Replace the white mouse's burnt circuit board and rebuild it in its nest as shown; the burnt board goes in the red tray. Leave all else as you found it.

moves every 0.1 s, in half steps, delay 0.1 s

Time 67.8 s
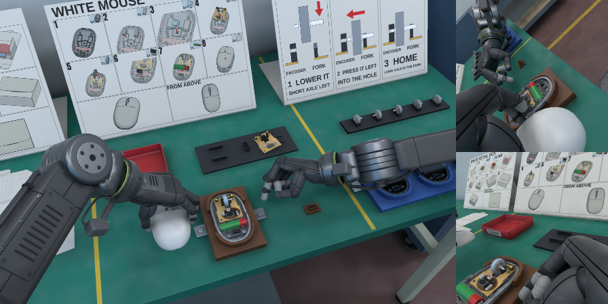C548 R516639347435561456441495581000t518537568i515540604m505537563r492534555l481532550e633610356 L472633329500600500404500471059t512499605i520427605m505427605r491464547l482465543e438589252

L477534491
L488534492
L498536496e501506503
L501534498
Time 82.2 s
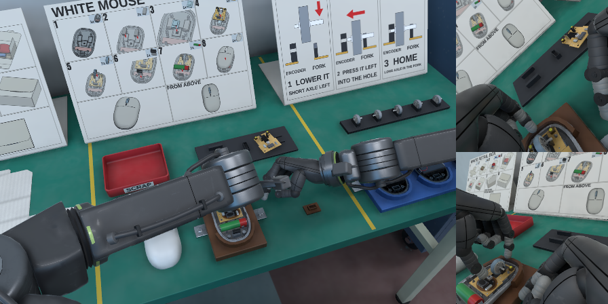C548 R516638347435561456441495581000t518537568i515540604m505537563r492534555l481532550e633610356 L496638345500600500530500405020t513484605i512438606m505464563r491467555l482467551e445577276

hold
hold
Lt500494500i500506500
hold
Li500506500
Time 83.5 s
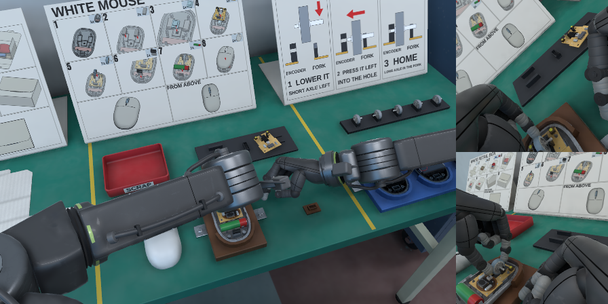C548 R516639347435561456441495581000t518537568i515540604m505537563r492534555l481532550e633610356 L496638346501600500530500405007t513475604i513447605m505463560r491466553l482467549e445577276

Lm500500497r500500498l500500498
Lr500499498l500500498
L502500497
L504500498
hold
L504500498
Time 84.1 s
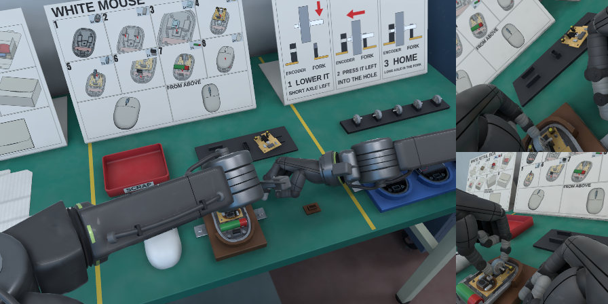C548 R516639347435561456441495581000t518537568i515540604m505537563r492534555l481532550e633610356 L496638345500600500530500405008t512475604i513447606m505463557r491465550l482467546e445577276

L504500498
L506500499
Lt502494498
hold
L504500501
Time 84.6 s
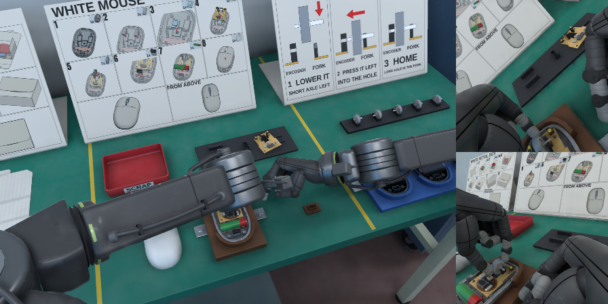C548 R516639347435561456441495581000t518537568i515540604m505537563r492534555l481532550e633610356 L497638346500600500530500405008t512475604i513446606m505463557r491465550l482467546e446577276

L507500500
hold
hold
hold
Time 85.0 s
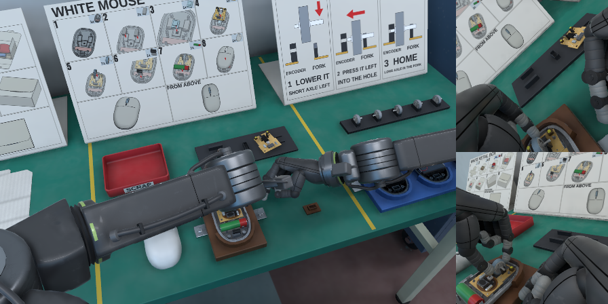C548 R515639347435561456441495581000t518537568i515540604m505537563r492534555l481532550e633610356 L497638346500600500530500405008t511475604i513446606m505463557r491465550l482467546e446577277

hold
hold
Lt504494499
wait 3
L501498498
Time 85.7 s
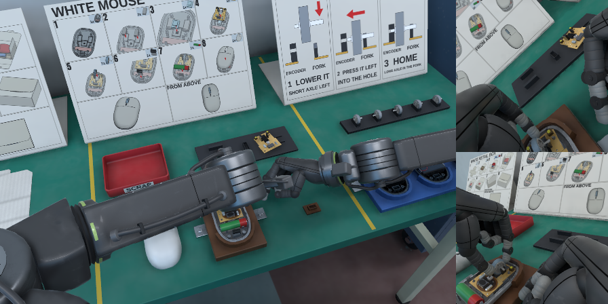C548 R515639347435561456441495581000t518537568i515540604m505537563r492534555l481532550e633610356 L497638346500600500530500405008t512475604i513447606m505463557r491465550l482467546e446577277

hold
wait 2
L501498498
hold
hold
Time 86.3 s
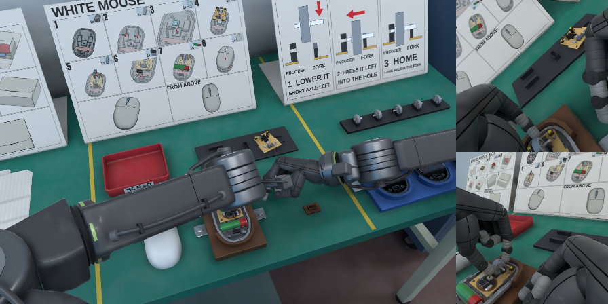C548 R516639347435561456441495581000t518537568i515540604m505537563r492534555l481532550e633610356 L497638346500600500530500405008t513475604i513447606m505463557r491465550l482467546e446577276

hold
hold
Lt501497500i501504499
Lt499500500i500500501
Lt500501500i500499500
